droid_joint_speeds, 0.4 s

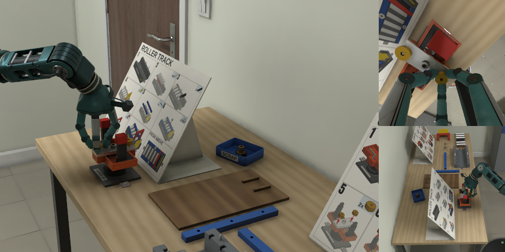R joints 77 9 93 34 -82 122, 223 -364 95, 0 1 -100, -95 30 1, 20, tips 0 -19 152, 15 8 152, -16 10 152. Torso joints 840. Base. Camera -615 -1254 646, 75 54 -38, 59 -81 1

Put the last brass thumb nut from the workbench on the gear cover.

[-0.27, -0.17, 0.22, -1.01, 0.59, 1.74, 0.97, 0.000, 0.008, -0.004, -0.010, -0.006, -0.008, 0.011, -0.008, -0.007, 0.000, 0.000, 0.000, 0.000]
